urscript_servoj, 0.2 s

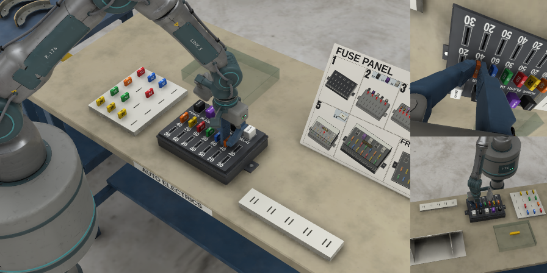R joints 43 47 102 4 32 -36, 434 -369 66, 0 4 -100, 18 98 4, 8. Torso joints 305. Base. Camera -552 -984 1221, 59 41 -70, 50 -86 -8
servoj([0.7560, 0.8223, 1.7832, 0.0654, 0.5604, -0.6285])
rq_move(233)
set_torso([0.305])
set_base([0.000, 0.000, 0.0000])

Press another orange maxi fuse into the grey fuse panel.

servoj([0.7564, 0.8211, 1.7844, 0.0652, 0.5622, -0.6287])
rq_move(190)
